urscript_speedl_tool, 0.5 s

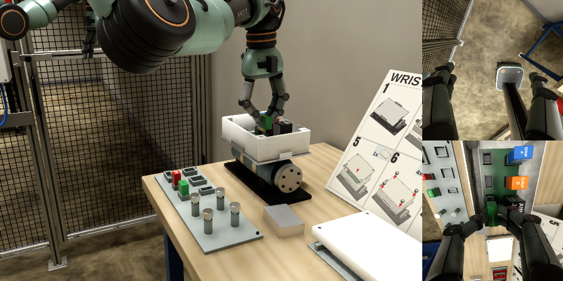R 111 215 734, 8 100 4, 91 -9 40, 10, tips 0 -14 144, 12 13 146, -12 13 146. L -383 141 1247, 0 100 0, 80 0 -61, 126, tips 0 75 145, 12 -74 147, -12 -74 147. Base. Camera 384, 0 34 94, 100 1 0

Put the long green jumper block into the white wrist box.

speedl(in_tool([0.002, -0.001, 0.014, 0.00, 0.00, 0.00]), a=5) # right
rq_move(255) # right
set_thumb([0.000, 0.000, 0.000]) # right
set_index([0.000, 0.000, 0.000]) # right
set_middle([0.000, 0.000, 0.000]) # right
speedl(in_tool([0.000, 0.000, 0.000, 0.00, 0.00, 0.00]), a=5) # left
rq_move(0) # left
set_thumb([0.000, 0.000, 0.000]) # left
set_index([0.000, 0.000, 0.000]) # left
set_middle([0.000, 0.000, 0.000]) # left
set_base([0.000, 0.000, 0.000])
